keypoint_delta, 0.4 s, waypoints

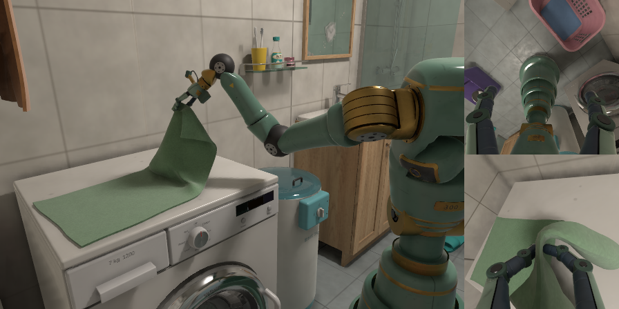R -157 145 905, -75 64 15, 43 31 85, 2, tips 0 -7 95, 0 6 95. L 415 182 324, 0 100 0, -100 0 7, 83, tips 0 50 96, 0 -49 97. Camera 1204, -1 30 95, 100 3 0

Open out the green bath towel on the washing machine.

R504508517500500489492495484t500523483i500469473 L500500500500500500500500500
